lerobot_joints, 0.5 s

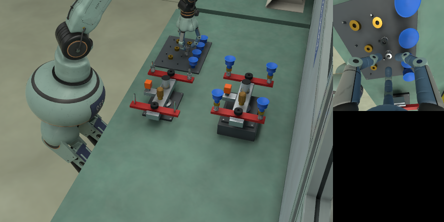R joints -41 21 104 -9 48 88, 345 313 65, 0 0 -100, 75 -66 0, 34, tips 0 -25 146, 22 13 146, -22 13 146. Torso joints 230. Base. Camera 791 -1382 1230, -23 71 -66, 95 30 -1
{"j1.pos": -41.2, "j2.pos": 21.3, "j3.pos": 104.2, "j4.pos": -8.6, "j5.pos": 47.6, "j6.pos": 88.2, "grip.pos": 24, "thumb_x.pos": 0.0, "thumb_y.pos": -25.0, "thumb_z.pos": 146.2, "index_x.pos": 21.6, "index_y.pos": 12.8, "index_z.pos": 146.4, "middle_x.pos": -21.6, "middle_y.pos": 12.5, "middle_z.pos": 145.9, "t1.pos": 230.0, "forward.pos": 0.0, "left.pos": 0.0, "turn_left.pos": 0.0}

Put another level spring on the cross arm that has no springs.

{"j1.pos": -41.0, "j2.pos": 23.0, "j3.pos": 105.3, "j4.pos": -9.0, "j5.pos": 44.8, "j6.pos": 88.4, "grip.pos": 24, "thumb_x.pos": 0.0, "thumb_y.pos": -24.3, "thumb_z.pos": 146.2, "index_x.pos": 21.3, "index_y.pos": 12.7, "index_z.pos": 146.4, "middle_x.pos": -21.0, "middle_y.pos": 12.1, "middle_z.pos": 146.2, "t1.pos": 230.0, "forward.pos": 0.0, "left.pos": 0.0, "turn_left.pos": 0.0}
